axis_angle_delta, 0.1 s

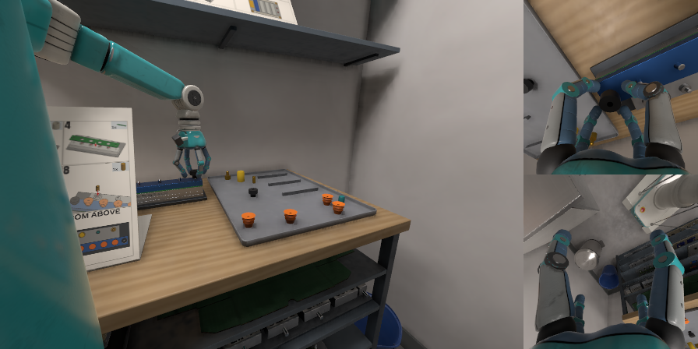R 447 -181 1044, 0 0 -100, 0 100 0, 126, tips 0 -73 123, 72 0 123, 0 72 123, -72 0 123. L 360 664 966, 0 0 -100, -100 -4 0, 44, tips 0 29 124, 29 0 123, 0 -28 123, -28 0 123. Base. Head 50 15. Camera 136 71 1118, 62 74 -26, 77 -64 0

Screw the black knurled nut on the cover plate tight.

right position: 0.0 0.0 0.0; thumb: 0.0 0.0 0.0; index: 0.0 0.0 0.0; middle: 0.0 0.0 0.0
left position: 0.1 0.0 0.0; rotation: -0.01 -0.01 1.00 28.5; index: 0.0 0.0 0.0; middle: 0.0 0.0 0.0; ring: 0.0 0.0 0.0
base: 0.0 0.0 0.0
